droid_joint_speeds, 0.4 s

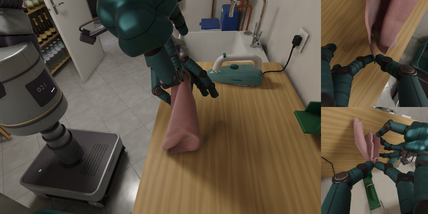R joints 19 39 21 72 -11 55 -103, 885 -238 1250, 27 38 -88, -23 92 33, 2, tips 0 -17 231, 37 137 228, 0 13 235, -37 124 232. L joints 0 58 16 81 -15 24 47, 876 -127 1042, 28 -48 -83, -86 -51 0, 0, tips 0 16 231, 37 -125 232, 0 -11 233, -37 -127 231. Torso joints 219. Camera 935 -614 1489, -19 70 -69, 98 17 -9

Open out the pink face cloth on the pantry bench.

[0.00, 0.00, 0.00, 0.00, 0.00, 0.00, 0.00, 1.00, 0.000, 0.000, 0.000, 0.000, 0.000, 0.000, 0.000, 0.000, 0.000, 0.000, 0.000, 0.000, 0.00, -0.01, 0.00, 0.00, 0.00, 0.01, 0.00, 1.00, 0.000, 0.000, 0.000, 0.000, 0.003, 0.000, 0.000, 0.000, 0.000, 0.000, 0.005, 0.001, 0.000]
